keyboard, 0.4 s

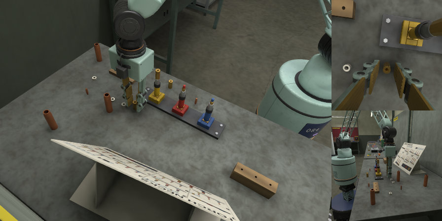R -78 662 593, 0 100 0, 85 0 -53, 37. Base. Camera 699, 5 76 65, 100 -6 0

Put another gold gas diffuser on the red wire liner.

> x37
